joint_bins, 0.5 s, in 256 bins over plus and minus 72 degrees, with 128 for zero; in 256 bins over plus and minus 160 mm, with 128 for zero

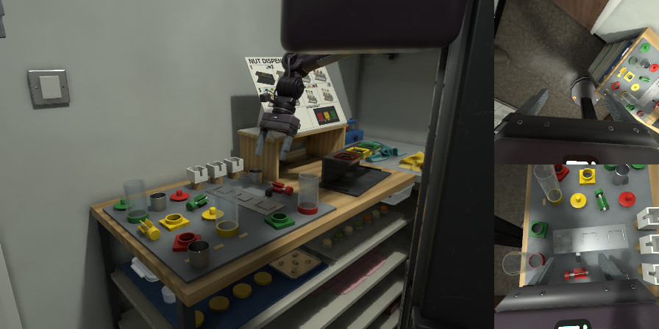R joints -47 59 31 97 -69 3 8, 294 -440 146, 17 40 -90, 91 -41 -1, 83. L joints 127 34 -119 91 -84 30 141, 519 202 458, 0 0 -100, 0 -100 0, 110. Torso joints 941. Base. Camera 27 487 411, 33 -90 -30, -94 -34 -1

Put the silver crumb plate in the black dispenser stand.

148 128 95 109 143 129 117 91 128 128 128 129 128 128 128 255 128 128 128 128
